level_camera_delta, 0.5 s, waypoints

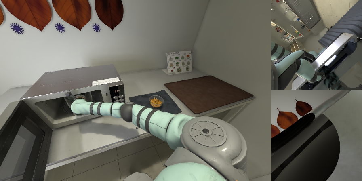R -413 358 513, -88 -2 47, 47 0 88, 17, tips 13 18 104, 13 59 105, 5 38 53. L -400 410 -44, 82 7 56, -56 -1 83, 25, tips 13 -21 104, 17 -58 105, 3 -58 105. Base. Head -38 36. Camera 1568, 0 59 80, 100 -1 0

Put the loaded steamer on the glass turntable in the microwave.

R500511502500500500485t506529489i504470488m500500501 L500500500500500500499t500500500i500500500m500500500
